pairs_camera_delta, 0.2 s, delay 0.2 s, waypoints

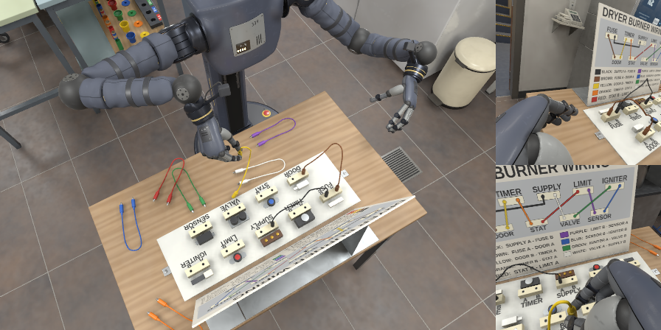R -27 -32 1025, 60 29 75, -6 94 -32, 1, tips 15 35 125, 16 57 125, 7 45 63, -10 43 56, -22 41 51. L 421 -164 1182, -74 52 43, -27 -81 53, 96, tips 15 12 123, 21 -106 124, 4 -106 125, -13 -107 122, -28 -104 102. Camera 1131, -4 -46 -89

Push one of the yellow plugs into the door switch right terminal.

R: position x=+26 y=-2 z=+17 rotation rx=+0.7 ry=+1.0 rz=+0.0 grip=-1 thumb thumb_x=+1 thumb_y=+10 thumb_z=-3 index index_x=+2 index_y=-10 index_z=-4 middle middle_x=+0 middle_y=+0 middle_z=+0 ring ring_x=+0 ring_y=+0 ring_z=+0 little little_x=+1 little_y=-1 little_z=+2 | L: position x=+0 y=+0 z=+1
